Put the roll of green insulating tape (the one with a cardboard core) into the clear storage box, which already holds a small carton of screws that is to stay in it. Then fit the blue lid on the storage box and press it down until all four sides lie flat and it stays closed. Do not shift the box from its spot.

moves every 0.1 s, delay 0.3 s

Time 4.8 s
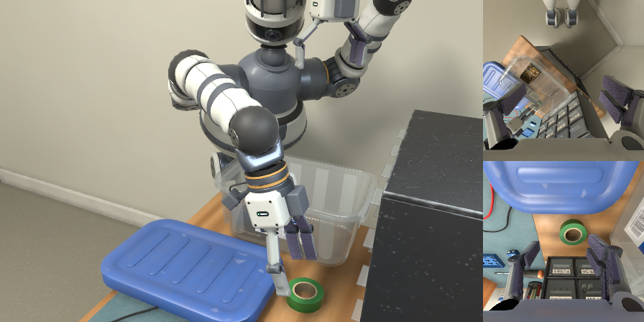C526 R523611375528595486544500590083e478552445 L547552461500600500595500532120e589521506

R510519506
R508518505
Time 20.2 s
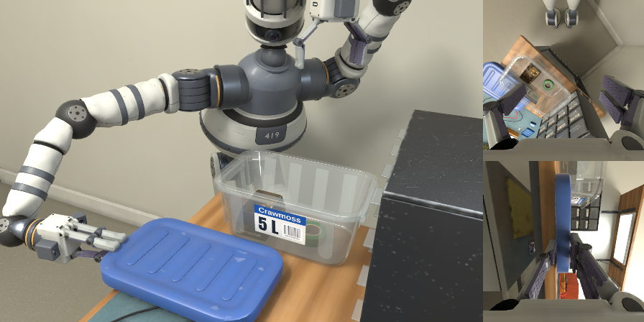C526 R442625405596500472500400500023e408585471 L547552461500600500595500532120e589521506

R507460489
R509456489499500497500
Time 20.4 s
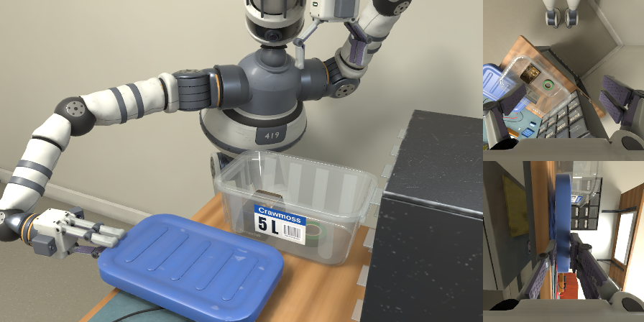C526 R442621403596501472501400500023e408584472 L547552461500600500595500532120e589521506

R510455490499500497500
R510455492499500497500
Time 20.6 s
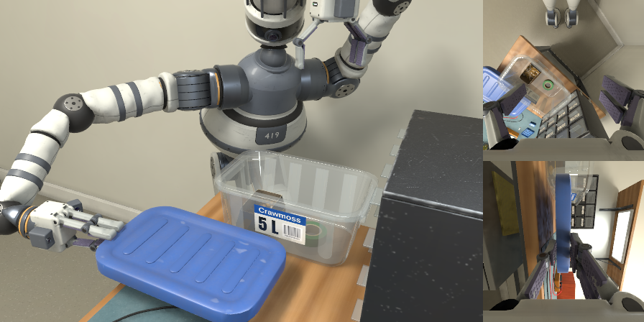C526 R443615401596500472500400500023e407582473 L547552461500600500595500532120e589521506

R510455494498500497500
R511456495
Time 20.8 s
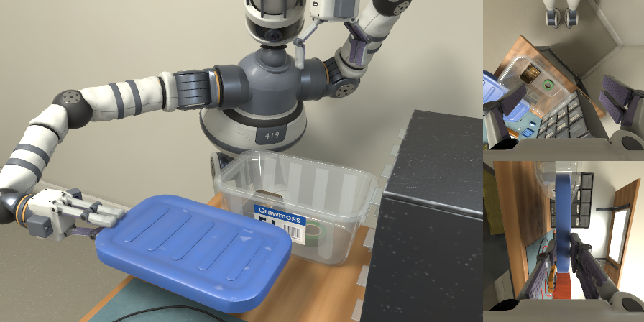C526 R445606399596500472500400500023e405581475 L547552461500600500595500532120e589521506

R510459496
R509467497
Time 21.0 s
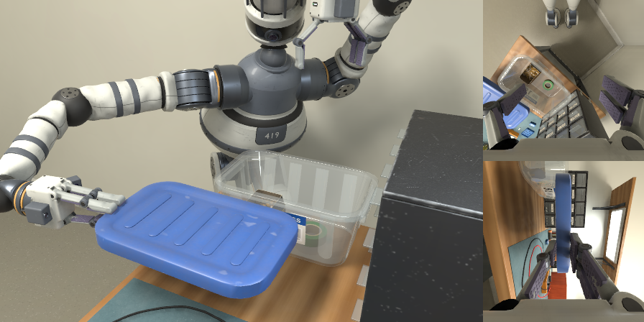C526 R447598398596499472499400500023e405580477 L547552461500600500595500532120e589521506

R506476498
R503487499
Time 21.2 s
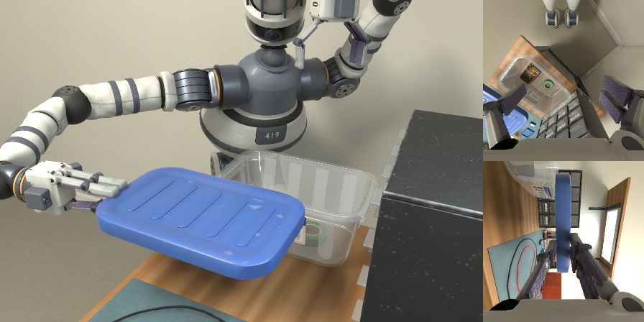C526 R449590396596498472498400501023e404579478 L547552461500600500595500532120e589521506

hold
hold
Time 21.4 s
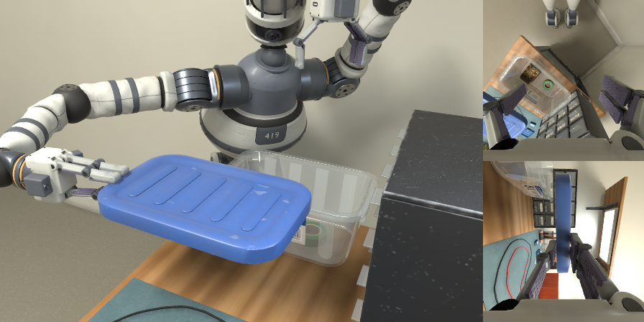C526 R451584396596498472498400501023e404578479 L547552461500600500595500532120e589521506

hold
R508501508500500499500
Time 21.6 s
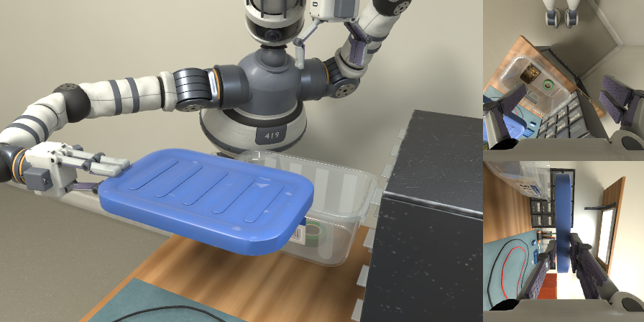C526 R451582396596497472498400502023e404578479 L547552461500600500595500532120e589521506

R517501516501500499500
R528500526
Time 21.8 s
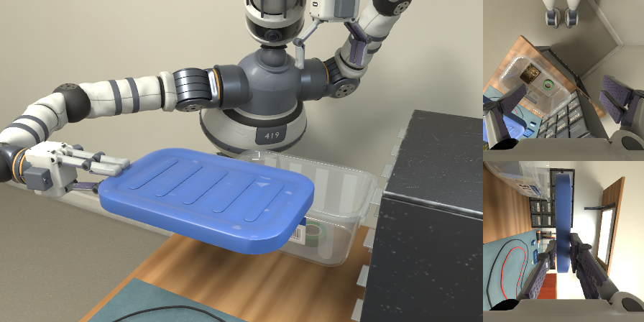C526 R451582396596497472497400502023e404578479 L547552461500600500595500532120e589521506

R534499533501499500500
R538500538501498500500e491519529
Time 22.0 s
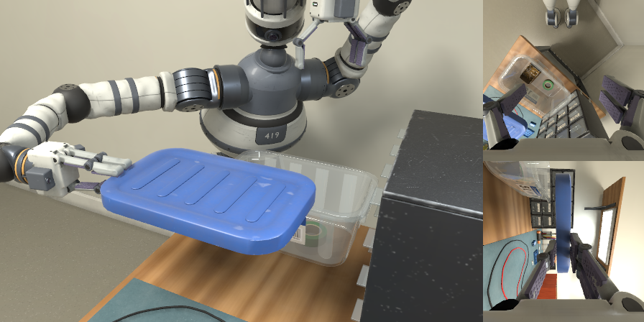C526 R453582397596497471497400501023e403578480 L547552461500600500595500532120e589521506

R539500540502498500500e493514527
R539501540502498500500
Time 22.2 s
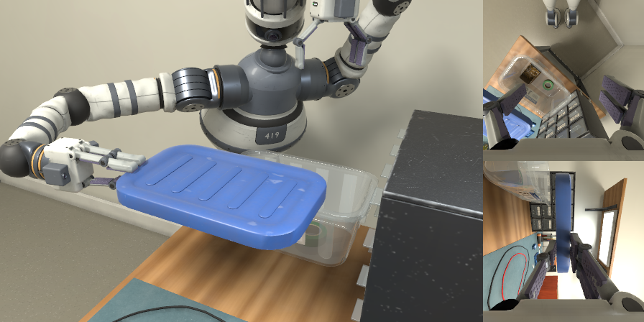C526 R458582402596497471497400500023e401582484 L547552461500600500595500532120e589521506

R540501539
R538501538501498501500
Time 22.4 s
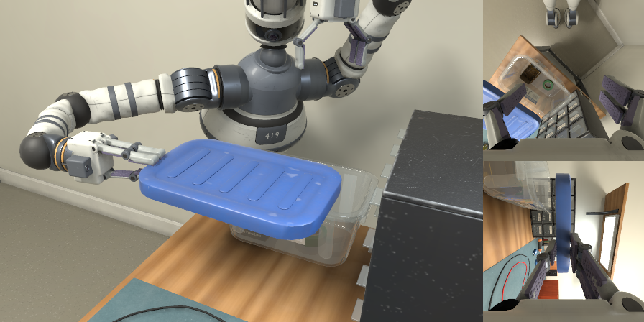C526 R465582408596499471498400499023e399586490 L547552461500600500595500532120e589521506

R536502537
R530504532502498500500
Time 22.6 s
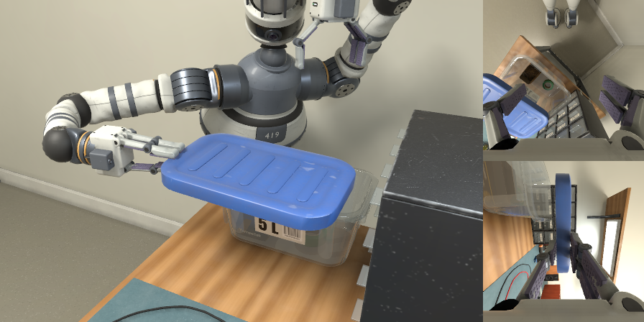C526 R473583416596500471499400498023e398589496 L547552461500600500595500532120e589521506

R524506525
R517508518502499500500
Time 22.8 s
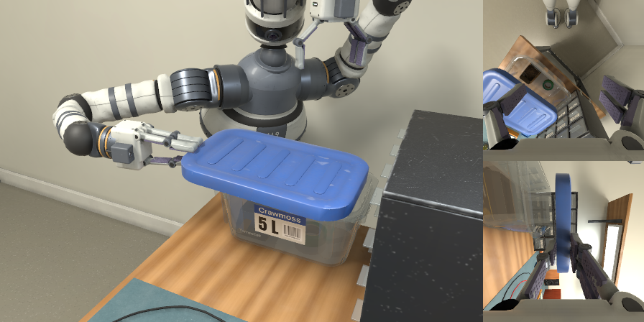C526 R480583422596501471500400497023e398590499 L547552461500600500595500532120e589521506

R512509514
R507506509501500500500
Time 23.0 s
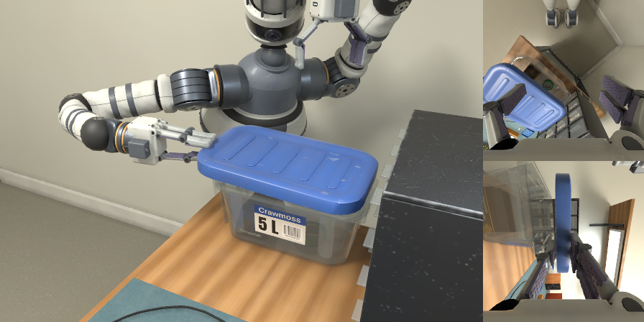C526 R486584428596501471500400496023e397591502 L547552461500600500595500532120e589521506

hold
hold
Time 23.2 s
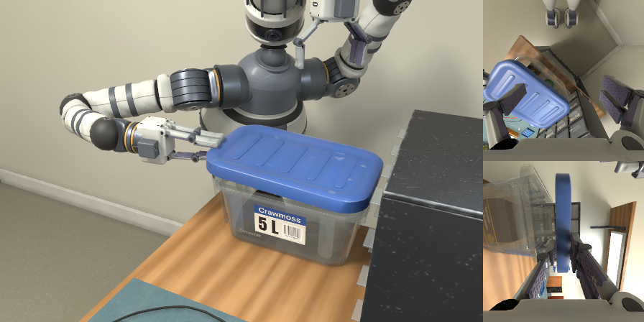C526 R489585431596502471501400495023e397591504 L547552461500600500595500532120e589521506

hold
R501505501501500500500
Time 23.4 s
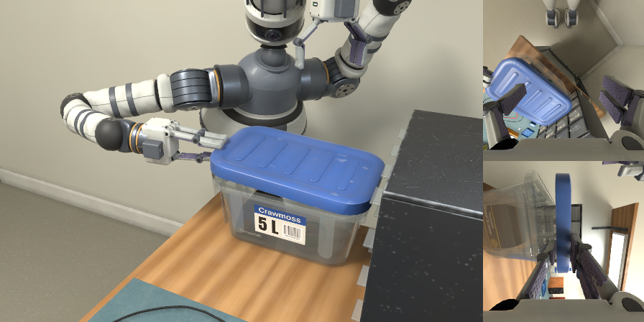C526 R490586433596502472501400494022e397591505 L547552461500600500595500532120e589521506

R503509503501500501500
R503509505500499501500
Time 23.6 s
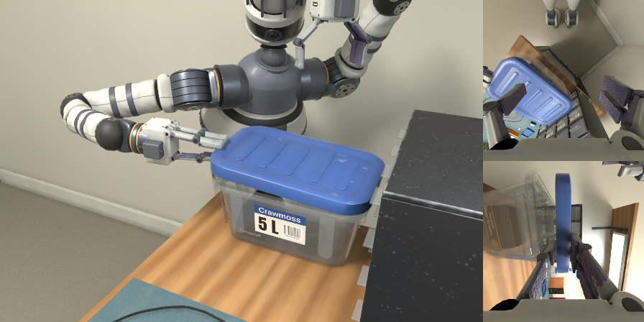C526 R490586433596502472501400494023e397591505 L547552461500600500595500532120e589521506

R502505505499499501500
R501502504499499502500
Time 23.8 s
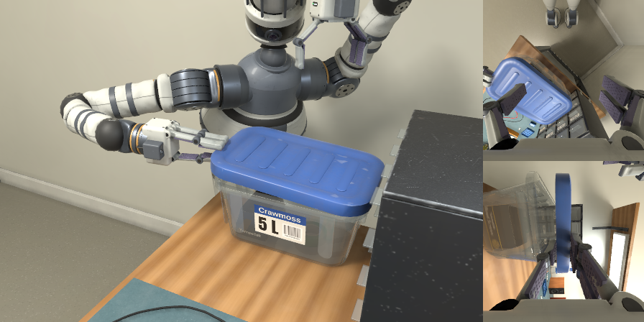C526 R490587433596503472501400493023e397591505 L547552461500600500595500532120e589521506

R501501503499499502500
R500500502498499502500
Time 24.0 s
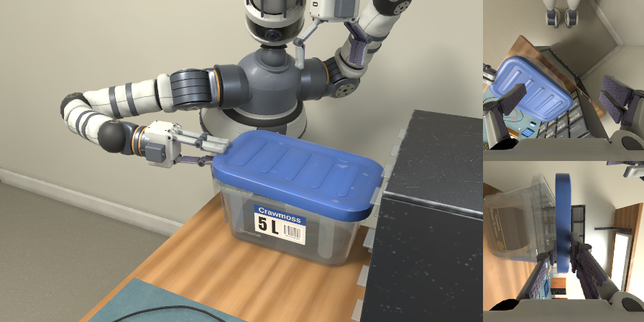C526 R491589434596504472502400494022e397591505 L547552461500600500595500532120e589521506

R500500502498500502514
R499499501499499502510
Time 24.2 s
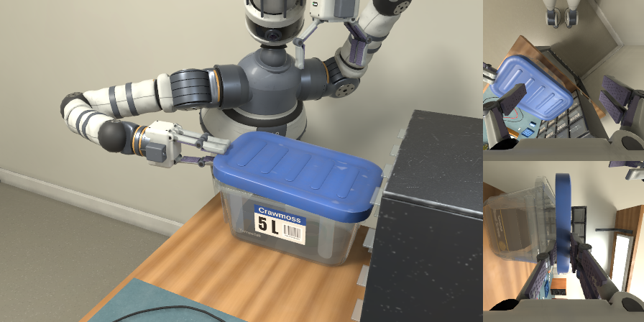C526 R491590434596506473504400494023e397591505 L547552461500600500595500532120e589521506

hold
hold
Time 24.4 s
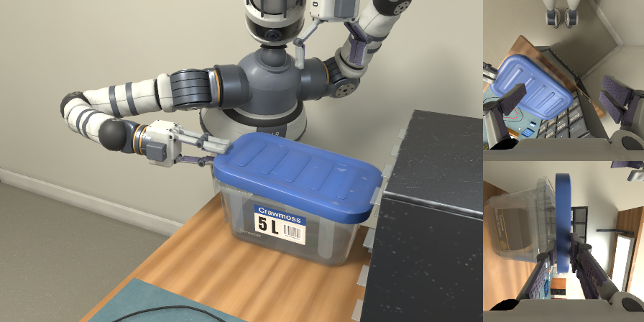C526 R491590435596507472506400495022e397591505 L547552461500600500595500532120e589521506

R500500500
hold
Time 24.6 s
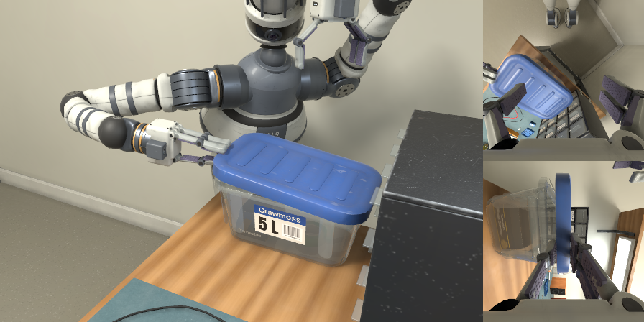C526 R491590435596508473508400496024e397590506 L547552461500600500595500532120e589521506

hold
hold
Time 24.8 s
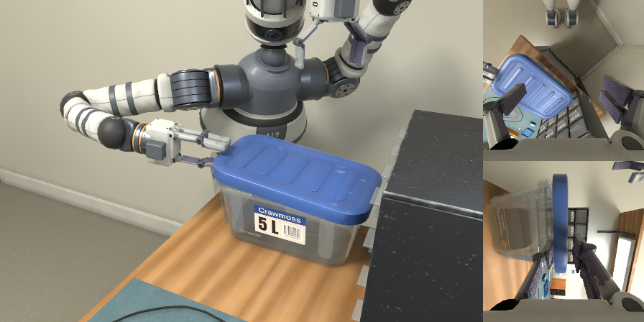C526 R491590435596508473507400496033e397590505 L547552461500600500595500532120e589521506

R498500501
R496500502
R494500502
R494500502
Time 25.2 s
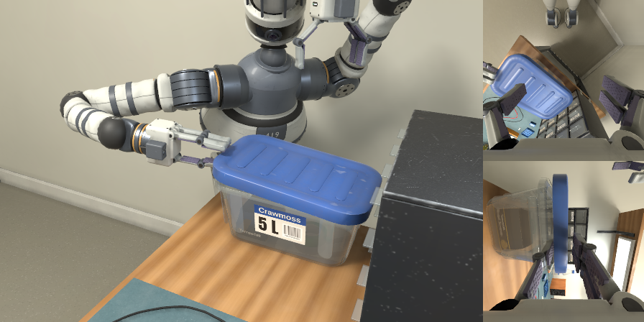C526 R491590435596508473507400496033e397590505 L547552461500600500595500532120e589521506

R495502501
R497505501
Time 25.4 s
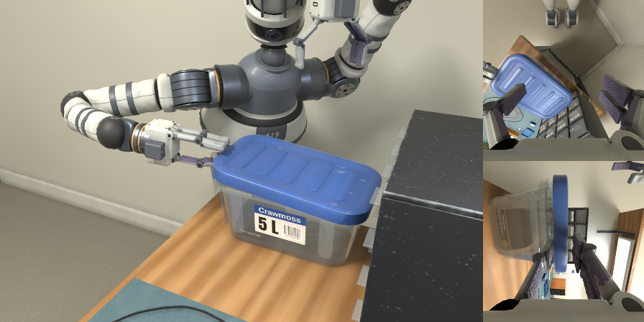C526 R490590435596508473507400496033e397591506 L547552461500600500595500532120e589521506

R499507501
R500507501
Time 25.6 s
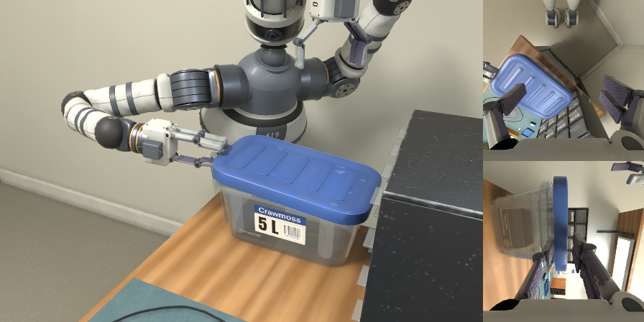C526 R489590436596508473507400496033e397591507 L547552461500600500595500532120e589521506

hold
R500502500
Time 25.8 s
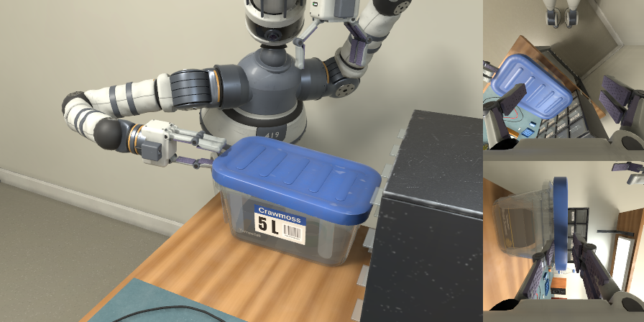C526 R488591436596508473507400496033e397591508 L547552461500600500595500532120e589521506

hold
hold
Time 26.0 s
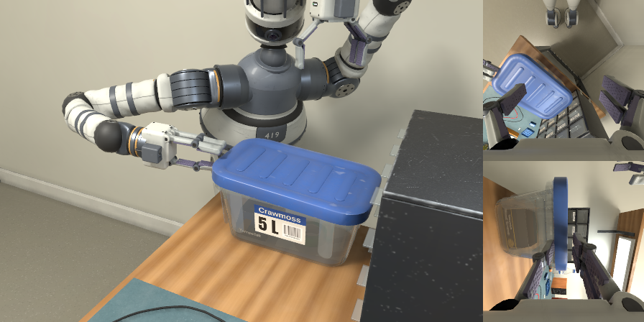C526 R488592436596508473507400496033e397592508 L547552461500600500595500532120e589521506

R500504500
R500507500
R500510500
